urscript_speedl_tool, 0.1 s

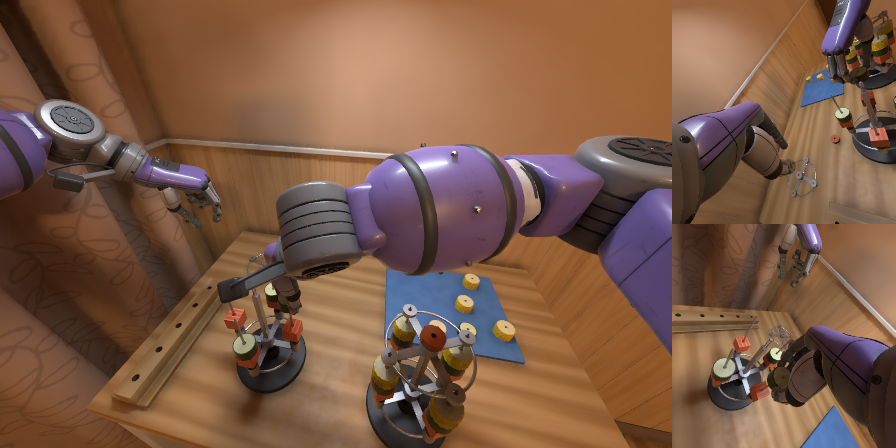R -78 325 261, 0 100 0, -47 0 88, 29, tips 15 25 124, 23 69 125, 6 68 125, -10 43 56. L -261 273 410, 10 99 13, -92 14 -36, 10, tips 15 -29 124, 15 -65 125, 7 -43 74, -10 -40 66. Base. Camera 534, 0 57 82, 100 0 0

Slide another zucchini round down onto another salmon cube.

speedl(in_tool([0.002, -0.001, 0.022, 0.00, 0.00, 0.00]), a=5) # right
rq_move(217) # right
set_thumb([0.000, 0.000, 0.000]) # right
set_index([0.000, 0.000, 0.000]) # right
set_middle([0.000, 0.000, 0.000]) # right
set_ring([0.000, 0.000, 0.000]) # right
speedl(in_tool([0.000, 0.000, 0.000, 0.00, 0.00, 0.00]), a=5) # left
rq_move(229) # left
set_thumb([0.000, 0.000, 0.000]) # left
set_index([0.000, 0.000, 0.000]) # left
set_middle([0.000, 0.000, 0.000]) # left
set_ring([0.000, 0.000, 0.000]) # left
set_base([0.000, 0.000, 0.00])
